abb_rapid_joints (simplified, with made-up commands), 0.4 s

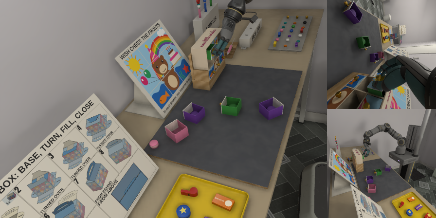R joints 57 54 70 88 -9 44 -109, 584 21 167, 53 4 -85, -7 100 0, 24, tips 13 21 105, 18 57 105, 3 58 105. Torso joints 529. Base. Camera 311 948 677, 41 -68 -61, -91 -38 -19
MoveAbsJ [57.2,54.3,69.9,88.1,-9.2,43.8,-109.4], v10, fine, tool0;
g_MoveTo 23.9;
Set_thumb [12.8,21.0,104.6];
Set_index [18.0,57.3,104.9];
Set_middle [3.4,57.7,105.1];
Set_torso [528.5];
Set_base [0.0,0.0,0.0];

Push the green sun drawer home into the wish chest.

MoveAbsJ [54.5,55.6,68.6,84.1,-9.7,45.1,-109.4], v40, fine, tool0;
g_MoveTo 24.0;
Set_thumb [12.6,20.7,104.6];
Set_index [17.5,57.3,104.7];
Set_middle [3.8,57.7,104.9];
